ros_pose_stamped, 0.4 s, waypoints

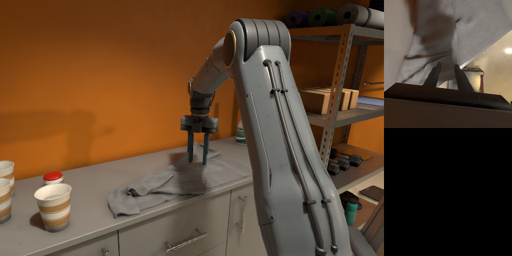R 325 -617 958, 0 0 -100, -100 9 0, 44. Camera 190 274 1349, 17 -94 -28, -98 -19 3
pose: {position: {x: 0.3255, y: -0.6172, z: 0.9584}, orientation: {x: -0.674, y: 0.739, z: -0.002, w: 0.000}}
gripper: {position: 0.0436}

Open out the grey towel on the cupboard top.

pose: {position: {x: 0.3251, y: -0.6152, z: 0.8984}, orientation: {x: -0.796, y: 0.605, z: -0.001, w: 0.001}}
